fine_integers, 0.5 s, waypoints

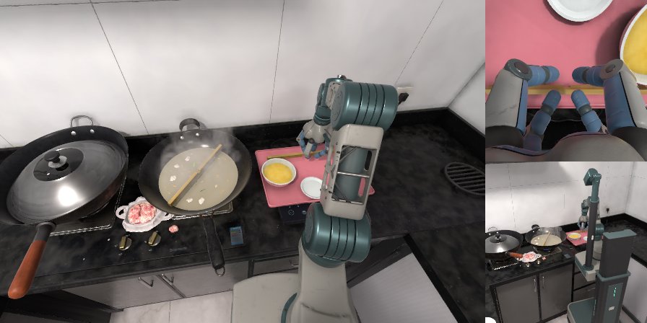R 638 -96 121, 0 0 -100, 57 82 0, 31, tips 0 -26 157, 25 0 156, 0 24 156, -25 0 156. Base. Head 2 49. Camera 18 165 757, 66 2 -75, 3 -100 0
63837,-9562,12110,-9447,-29957,2,3130,0,-2633,15682,2484,0,15615,0,2397,15638,-2451,0,15647,0,0,0,302,8488

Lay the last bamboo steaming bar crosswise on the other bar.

68672,-13015,8961,-9448,-29953,-4,3371,0,-2633,15782,2636,0,15653,0,2678,15718,-2651,0,15747,-1,0,-1,321,8484
